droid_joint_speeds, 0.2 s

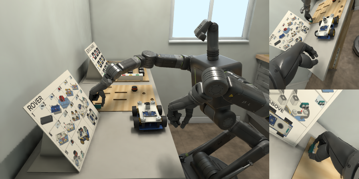R joints 109 2 -104 45 75 -66 60, 729 -30 37, -1 -1 -100, 98 -19 0, 22, tips 15 21 124, 15 72 125, 6 44 74, -10 40 66, -21 39 59. L joints 123 85 -87 95 117 -86 -35, 430 432 151, 0 0 -100, -64 77 0, 5, tips 15 -36 124, 24 -56 125, 6 -57 125, -10 -40 66, -21 -39 59. Torso joints 178. Base. Camera 720 1029 551, -18 -91 -38, -98 20 0

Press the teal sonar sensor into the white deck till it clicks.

[0.01, 0.01, 0.01, 0.02, 0.00, -0.01, 0.00, 0.94, 0.014, 0.125, -0.050, 0.020, -0.119, -0.054, 0.000, 0.001, -0.012, 0.001, 0.001, -0.013, 0.004, -0.003, -0.014, 0.00, 0.00, 0.00, 0.00, 0.00, 0.00, 0.00, 0.94, 0.000, 0.000, 0.000, 0.000, 0.000, 0.000, 0.000, 0.000, 0.000, 0.000, 0.000, 0.000, 0.000, 0.000, 0.000, 0.000, 0.000, 0.000, 0.00]
